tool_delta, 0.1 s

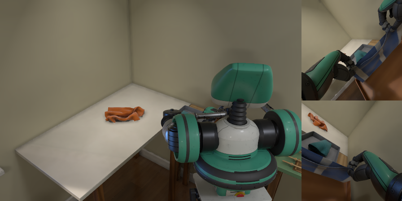R 478 938 1512, -26 93 27, -64 -37 67, 0, tips 16 41 123, 24 55 125, 7 55 124, -10 43 56, -22 42 51. L 346 941 1342, -20 93 32, 50 38 -78, 0, tips 16 -40 123, 23 -55 125, 6 -55 124, -10 -43 56, -22 -42 51. Base. Camera 1072, 0 51 86, 100 0 0

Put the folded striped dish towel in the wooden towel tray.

R498486501502500500500t501513495i498493497m499494497r500499501l501500501 L503514501498500500501t501487495i499507498m500506497r500500500l500500500 B500500500
